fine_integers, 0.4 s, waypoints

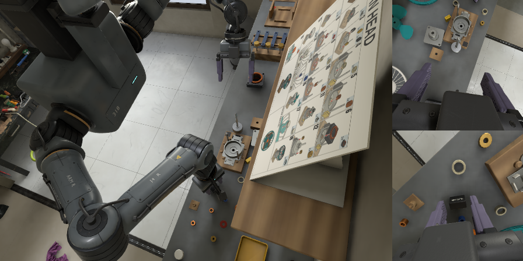R 420 -152 40, 0 0 -100, 46 89 1, 46. L 412 189 219, 9 -49 -87, -98 -18 0, 94. Base. Camera 631 -364 907, -34 40 -85, 91 35 -20
42011,-15158,3961,7437,30500,72,4562,41229,18946,21853,21127,-17646,5629,9400,0,0,0

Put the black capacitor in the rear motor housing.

42003,-15160,2822,7446,30477,93,562,41239,18928,21856,21124,-17646,5633,9400,2,-4,-1
